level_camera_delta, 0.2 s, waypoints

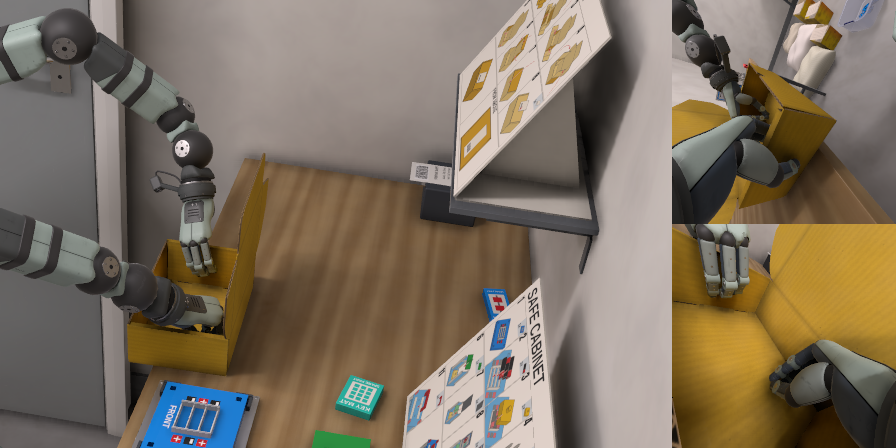R -112 1017 1201, 6 97 24, 92 -15 36, 0, tips 12 34 103, 18 41 105, 4 39 103, -10 40 101. L -132 998 1365, 31 95 -2, 8 -1 100, 13, tips 12 -30 102, 17 -55 105, 4 -55 104, -11 -55 101. Base. Camera 1812, 6 54 84, 99 -10 0

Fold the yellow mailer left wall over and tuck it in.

R497510500500500502500t500502499i500499499m500501502r499503502 L500501500492500502487t504480491i499516494m500509497r501504499 B500500500
